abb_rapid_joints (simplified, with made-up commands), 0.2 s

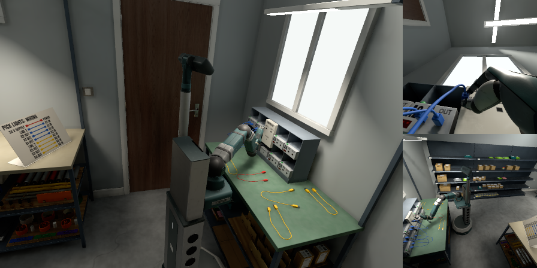R joints -29 66 74 -93 9, 729 390 270, 82 56 11, -3 -16 99, 2, tips 14 33 124, 16 55 126, 6 45 63. Torso joints 637. Base. Camera -505 -832 918, 44 80 -41, 89 -45 10
MoveAbsJ [-28.7,66.2,73.8,-93.2,9.2], v10, fine, tool0;
g_MoveTo 2.0;
Set_thumb [13.8,33.5,124.2];
Set_index [16.3,55.4,126.0];
Set_middle [6.3,45.4,62.7];
Set_torso [637.2];
Set_base [0.0,0.0,0.0];

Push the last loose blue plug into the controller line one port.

MoveAbsJ [-28.6,64.9,76.9,-94.8,9.3], v80, fine, tool0;
g_MoveTo 0.0;
Set_thumb [15.9,50.3,118.4];
Set_index [19.1,37.8,119.1];
Set_middle [6.3,45.0,63.0];
Set_base [-0.1,0.0,0.0];
